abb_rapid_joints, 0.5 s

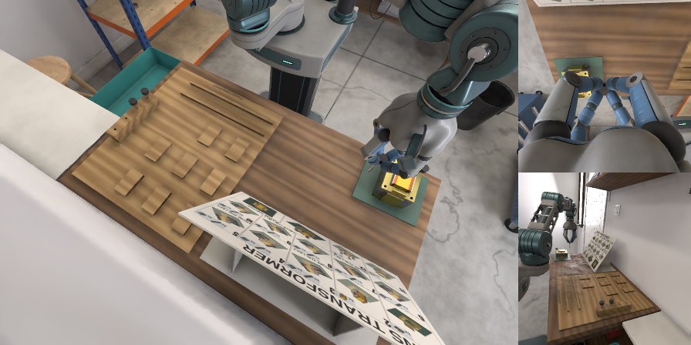R joints 4 -69 41 58 0 82 -159, 427 430 188, 0 -1 -100, -71 -70 1, 15, tips 0 -17 156, 16 0 157, 0 17 157, -18 0 157. Torso joints 591. Base. Camera 758 335 617, -37 -21 -91, -51 86 1
MoveAbsJ [3.8,-69.2,40.8,58.0,-0.2,81.7,-159.2], vmax, fine, tool0;
g_MoveTo 15.2;
Set_thumb [0.0,-16.9,156.3];
Set_index [16.2,0.0,156.8];
Set_middle [0.0,17.4,156.7];
Set_ring [-18.1,0.0,156.6];
Set_torso [591.3];
Set_base [0.0,0.0,0.0];

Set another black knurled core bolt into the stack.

MoveAbsJ [-5.4,-62.9,47.6,52.1,-1.7,80.2,-162.8], vmax, fine, tool0;
g_MoveTo 0.5;
Set_thumb [0.0,-4.3,149.4];
Set_index [-6.0,0.0,143.6];
Set_middle [0.0,-3.8,143.8];
Set_ring [3.5,0.0,144.2];
Set_base [-0.1,0.0,0.0];
